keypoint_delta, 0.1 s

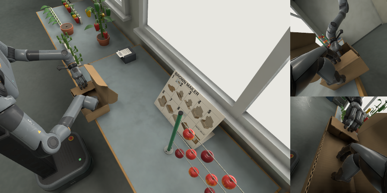R -343 1076 710, 1 100 0, -25 0 97, 49, tips 17 14 123, 27 79 124, 6 80 124, -16 80 121. L -446 1016 855, 27 90 -36, -53 45 72, 49, tips 17 -16 123, 27 -80 125, 6 -84 125, -15 -77 121. Base. Camera 1895, 1 80 60, 100 -2 0

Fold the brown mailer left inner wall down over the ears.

R502510497496501508498499499t499503500i500500500m500501500r500500500 L504503499500497496495503504t500499500i500504500m500506499r500501500 B500500500
